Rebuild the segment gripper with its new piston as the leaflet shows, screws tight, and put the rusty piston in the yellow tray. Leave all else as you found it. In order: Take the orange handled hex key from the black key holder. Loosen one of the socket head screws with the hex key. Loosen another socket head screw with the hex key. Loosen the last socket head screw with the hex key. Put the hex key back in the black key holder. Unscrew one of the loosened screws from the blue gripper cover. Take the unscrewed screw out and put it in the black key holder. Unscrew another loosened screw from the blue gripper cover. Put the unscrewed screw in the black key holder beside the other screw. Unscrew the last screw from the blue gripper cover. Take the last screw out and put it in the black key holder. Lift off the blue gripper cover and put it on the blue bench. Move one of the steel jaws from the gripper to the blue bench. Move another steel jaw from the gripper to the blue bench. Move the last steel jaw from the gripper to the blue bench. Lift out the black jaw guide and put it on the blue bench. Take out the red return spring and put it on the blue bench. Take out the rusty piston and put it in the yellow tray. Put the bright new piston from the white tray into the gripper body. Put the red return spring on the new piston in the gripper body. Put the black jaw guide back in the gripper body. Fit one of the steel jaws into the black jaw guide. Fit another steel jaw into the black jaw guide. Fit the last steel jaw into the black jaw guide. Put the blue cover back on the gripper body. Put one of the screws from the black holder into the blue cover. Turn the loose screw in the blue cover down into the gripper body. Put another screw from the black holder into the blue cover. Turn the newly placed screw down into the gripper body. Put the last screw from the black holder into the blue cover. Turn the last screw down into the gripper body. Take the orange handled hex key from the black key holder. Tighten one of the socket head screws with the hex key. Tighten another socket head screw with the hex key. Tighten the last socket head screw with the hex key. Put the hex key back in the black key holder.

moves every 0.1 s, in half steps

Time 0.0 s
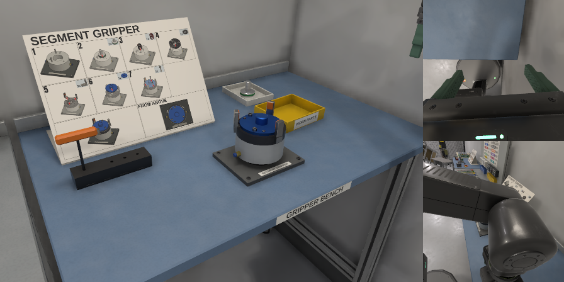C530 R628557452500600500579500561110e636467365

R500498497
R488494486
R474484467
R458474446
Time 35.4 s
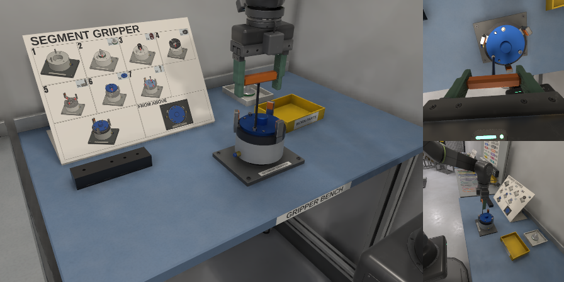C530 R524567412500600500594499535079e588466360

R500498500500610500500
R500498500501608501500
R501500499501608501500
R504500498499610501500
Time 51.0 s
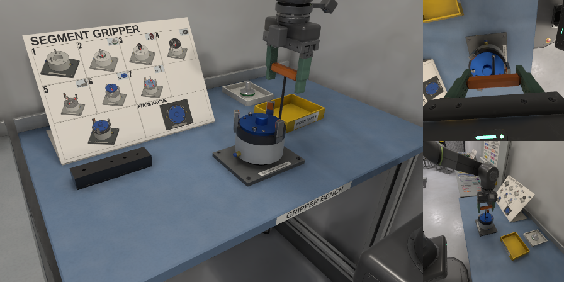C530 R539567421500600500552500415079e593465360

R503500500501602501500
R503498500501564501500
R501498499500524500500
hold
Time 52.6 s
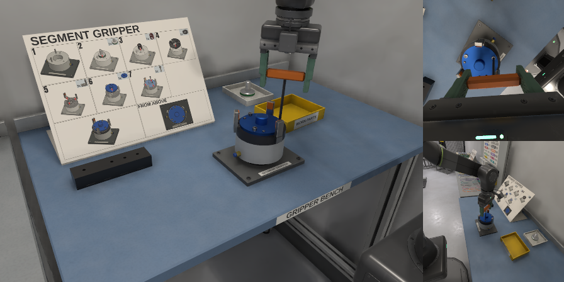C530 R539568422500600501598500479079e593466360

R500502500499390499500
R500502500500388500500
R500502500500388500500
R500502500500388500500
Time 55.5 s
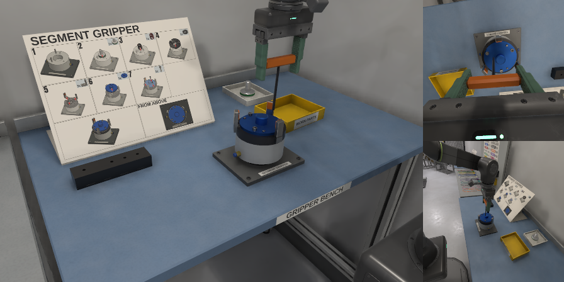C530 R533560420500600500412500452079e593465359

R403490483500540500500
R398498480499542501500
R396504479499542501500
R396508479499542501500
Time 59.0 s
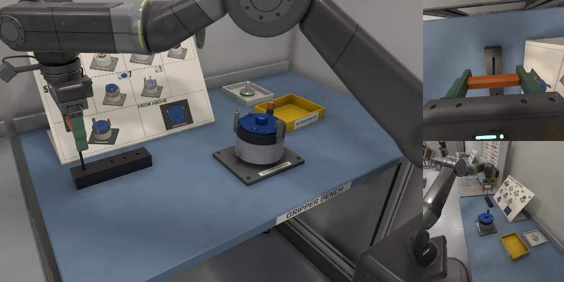C530 R433588399500600500446500584079e519513366

hold
hold
hold
R501508499
R501520499
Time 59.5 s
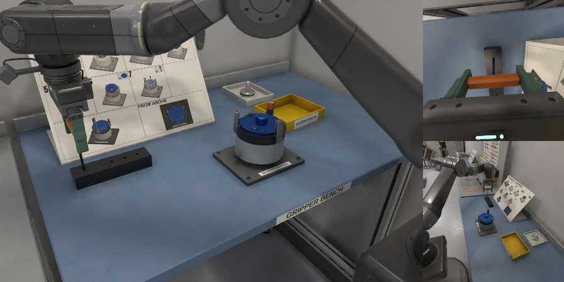C530 R433590399500600500446500584079e518513366

R501524499
R501518499
hold
R501500499
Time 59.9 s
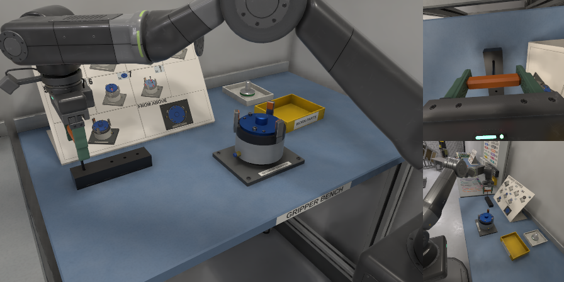C530 R433593399501600500446500584079e517515366

hold
hold
R503498500500500503525
hold
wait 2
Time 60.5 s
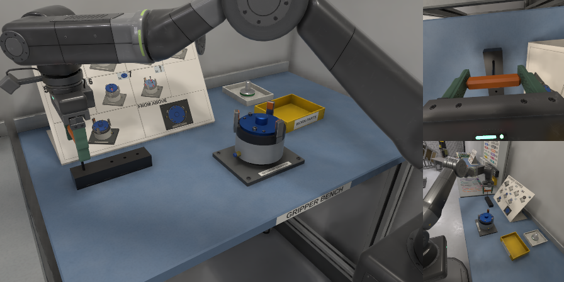C530 R433593399500600500446500584096e518514366

hold
hold
R504484498
R503460497
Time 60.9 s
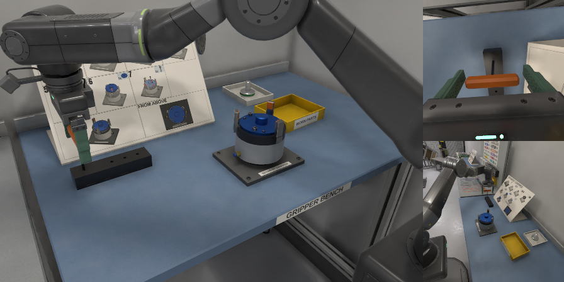C530 R433592399500600500446500584104e518514366

R501444499
R503444500
R504458501
hold
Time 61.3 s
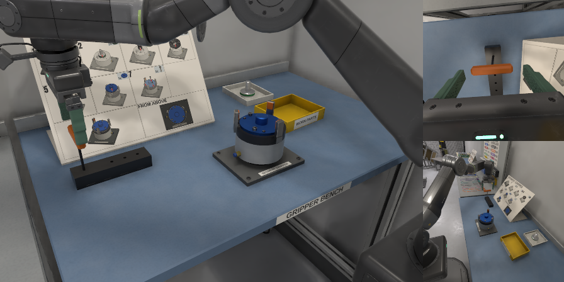C530 R433582399499600500446499584104e520511366

R503494500
hold
hold
R514484502500522500460
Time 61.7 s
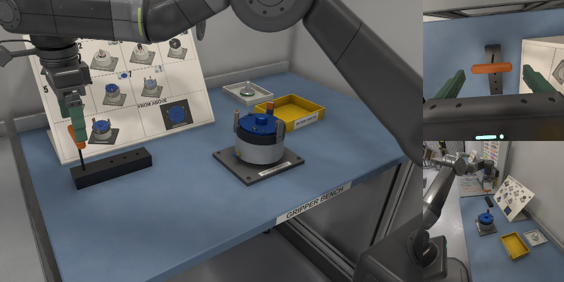C530 R433581399500600500446499584104e520512366

R526472508500546500460
R549466516500572500460
R569470524500592500500
R581474528500604500460
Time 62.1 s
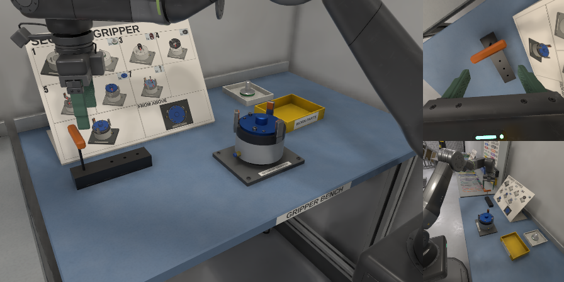C530 R440576401500600500484499599086e527502367

R586480526500608500460
R587486527500610500460
R591488529500610500460
R591490529500610500465
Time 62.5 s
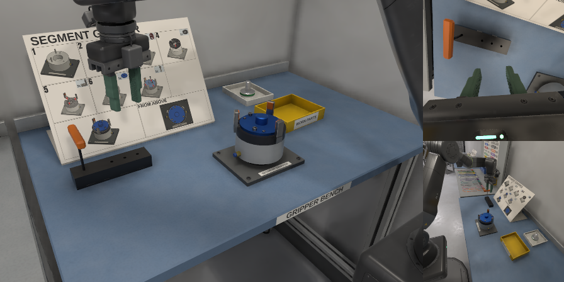C530 R458573408500600501560500580043e541489368

R590490527500610500500
R588492529500610500500
R590496530500608500500
R590498530500608500500
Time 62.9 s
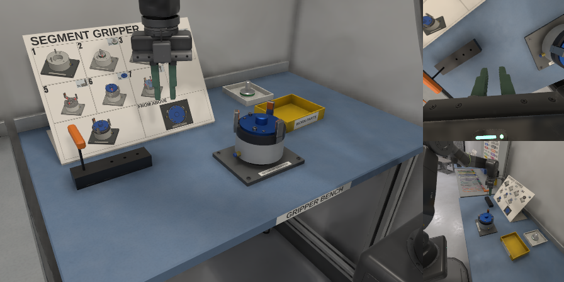C530 R479572415500600501600500501019e554481369

R590496530500610500500
R590498527500610500500
R591502526500610500500
R590506524500610500500
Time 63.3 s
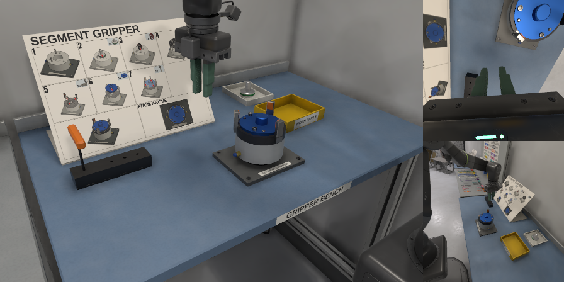C530 R496572421500600500576500435019e565475370

R588508526500608500500
R588514526500608500500
R584520525500608500500
R571528521500598500500
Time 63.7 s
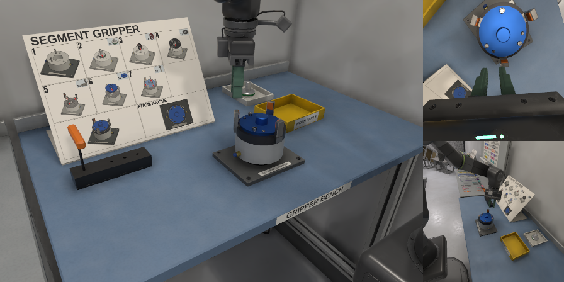C530 R517575427500600500495500400019e575471370

R553536517500580500500
R527542509501548499500
R509544503
R501528499500502500500
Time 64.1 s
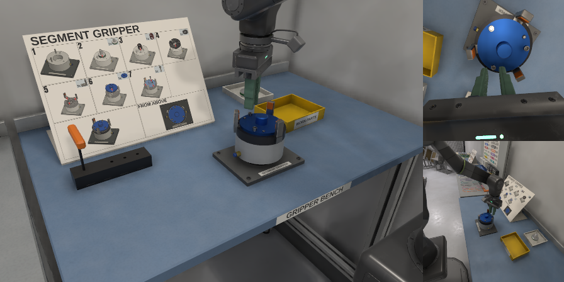C530 R524584430500600500457500410019e574472373

hold
hold
R501498499
hold
hold
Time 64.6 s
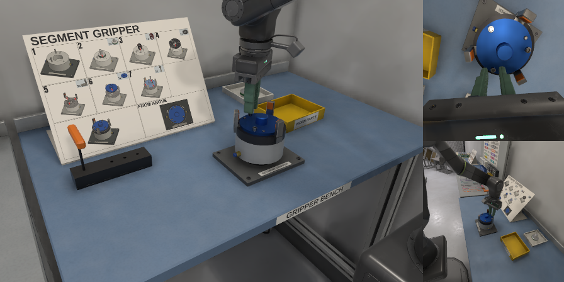C530 R524585429500600500457500410019e574472373

hold
R499500499
hold
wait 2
R503504500
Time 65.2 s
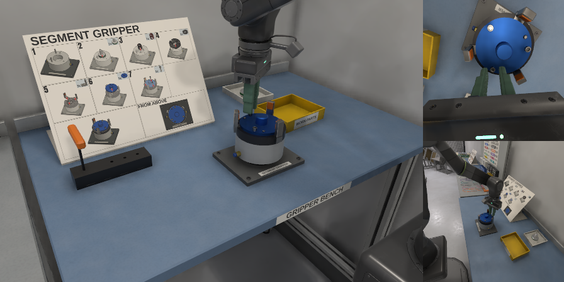C530 R523585429500600500457500410019e573472374

R504508501
R506510500
R504508498
R501506499
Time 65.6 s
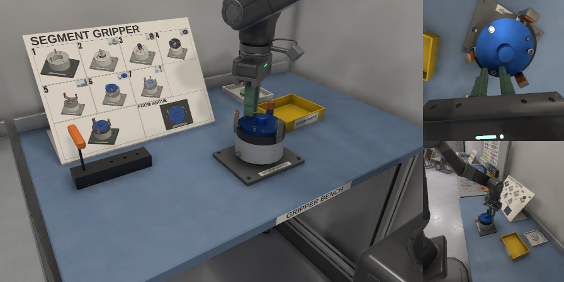C530 R524587430500600500457500410019e573473374

hold
hold
hold
R501498499500500500481
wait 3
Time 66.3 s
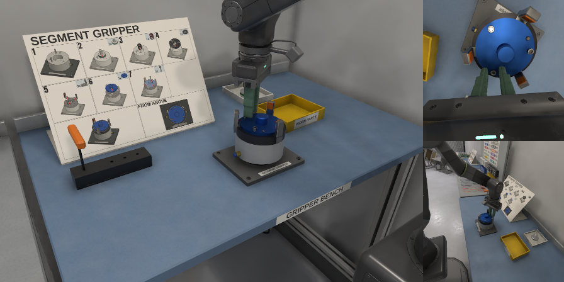C530 R524588430500600500457500410014e572473374

hold
hold
hold
hold
R503498500500476500500
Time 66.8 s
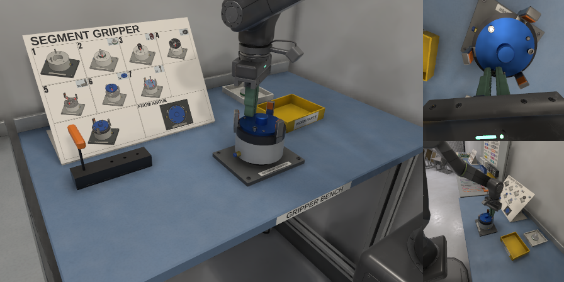C530 R524588430500600500459500409008e572473374

R503498500500434500500
R503498500500404500500
R503498500500392500500
R501498501500390500500
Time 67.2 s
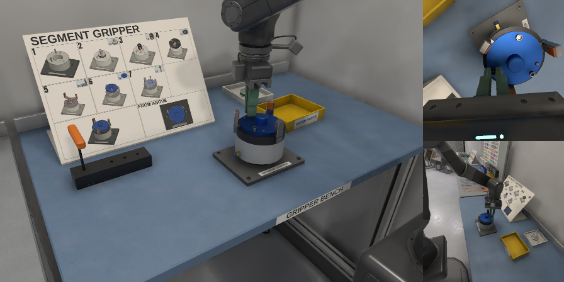C530 R523588430500600500518500402008e572473375

R501498501500392500500
R500498500500392500500
R500498500500392500500
R500498500500392500500
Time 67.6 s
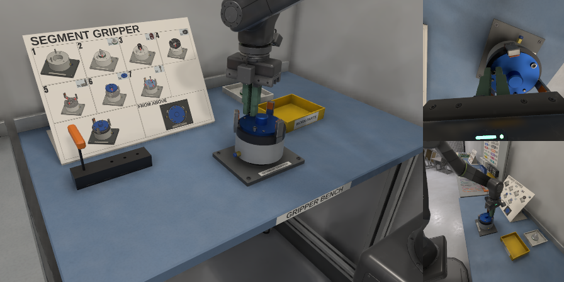C530 R523588430500600500584499445008e572473375

R500500500501392501500
R499500501501392501500
R499498501500392500500
R499498501500390500500
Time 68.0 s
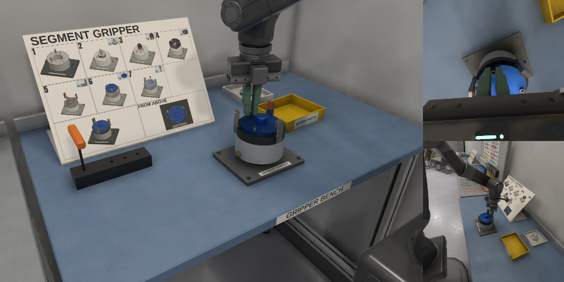C530 R523588430500600500595500532008e572473375

R499498501500390500500
R499498501501392501500
R499498501501392501500
R499498501501392501500
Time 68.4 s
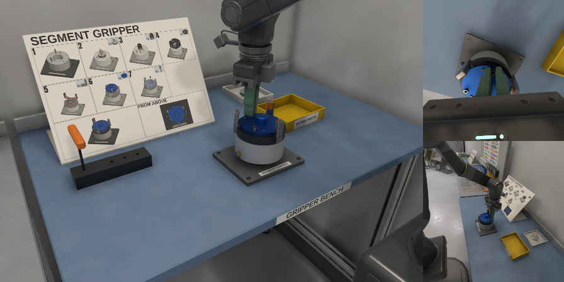C530 R523588430500600500551500586008e572473375

R499498501500392500500
R499498501500392500500
R500498500501392501500
R500498500501392501500
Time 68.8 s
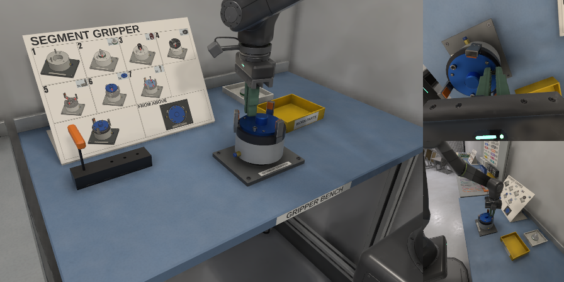C530 R523588430500600500464500593008e572473375

R500498500500390500500
R500498500500390500500
R500498500500392503500
R500498500500392503500
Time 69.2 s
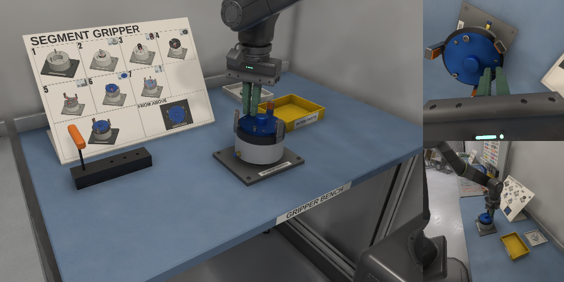C530 R523588429500600500407500538008e572473375

R500498500500392500500
R501498499500392500500
R501498499501392501500
R501498499501416501500
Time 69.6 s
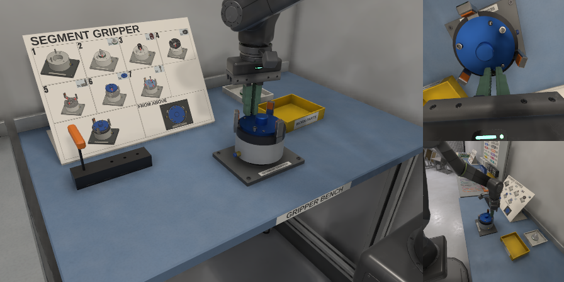C530 R524588430500600500405500469008e572473374

R501498499500458500500
hold
hold
R501498499500500500515
R501498499500500500507
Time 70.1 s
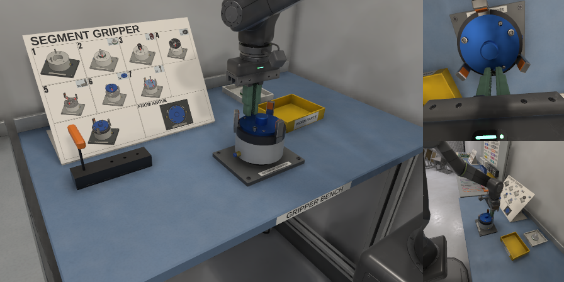C530 R524588430500600500412500452008e572473374

hold
hold
hold
hold
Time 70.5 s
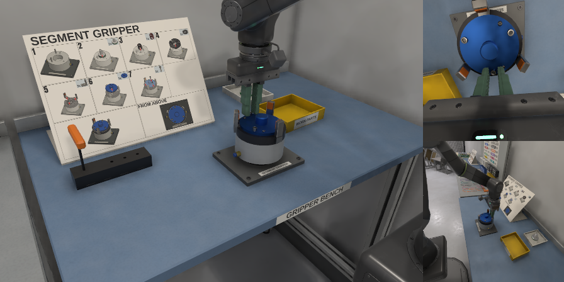C530 R523587429500600500412500452015e572473374

R503498500500508500500
R501498501500544500500
R500496500500584500500
R500498500500604500500
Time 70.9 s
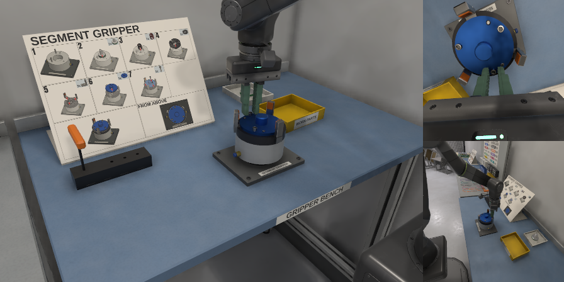C530 R523587430500600500402500482015e572473374

R501498499501608501500
R501500499501610501500
R501498499500610500500
R503500500500608500500
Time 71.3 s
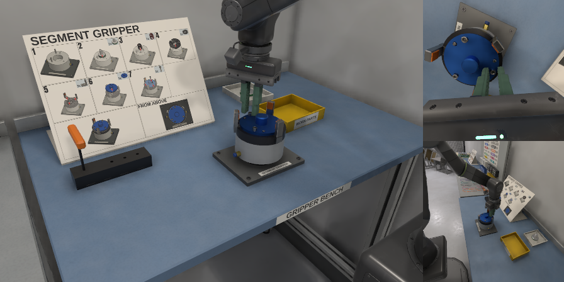C530 R523587430500600500419500559015e572473374

R503500500500608500500
R501498499500608500500
R501498499500608500500
R501498499500608500500
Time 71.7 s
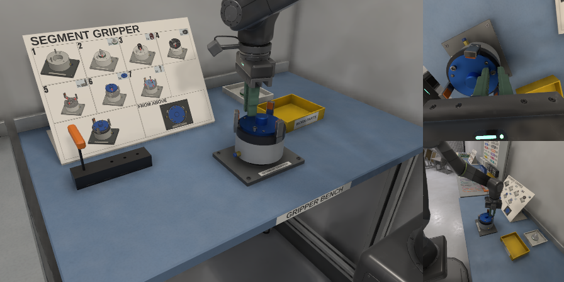C530 R523587430500600500486500599015e572473374

R501498499500608500500
R501498499500608500500
R503498500500610500500
R503500500501610501500
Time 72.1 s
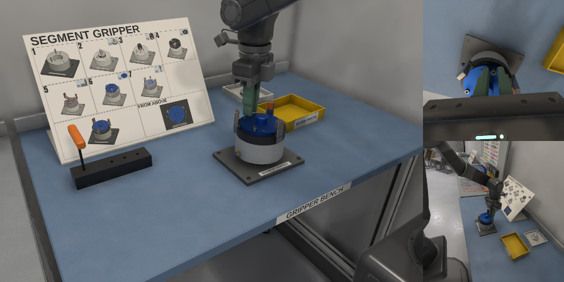C530 R523587430501600500562500578015e572473374

R501500499501608501500
R501498499499608501500
R501498499499608501500
R501500499500608500500
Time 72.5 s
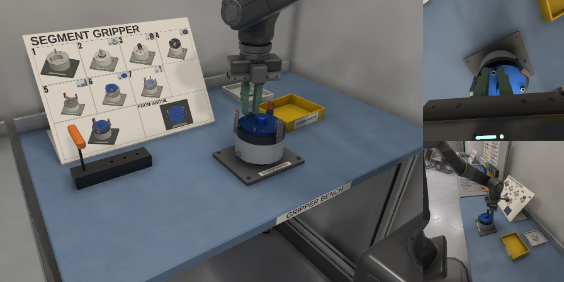C530 R523587430500600500598500519015e573473374

R501500499500608500500
R501498499500608500500
R501498499500608500500
R501498499500608500500
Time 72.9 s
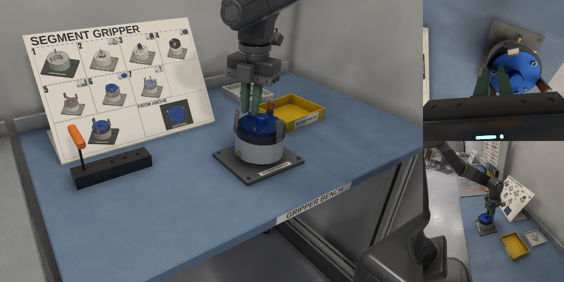C530 R523587430500600500576500434015e572473374

R501498499500608500500
R503500500501610501500
R503502500501610501500
R503502497500608500500
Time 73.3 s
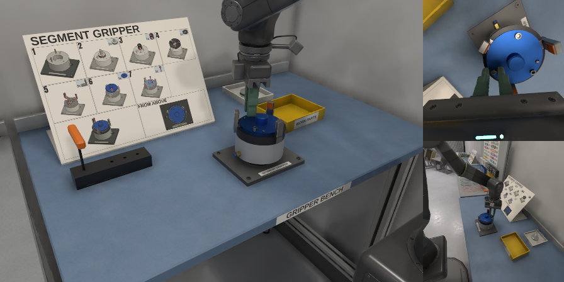C530 R523588430500600500504500400015e572473374

R501500499500600500500
R501498499500564500500
R501498499
hold
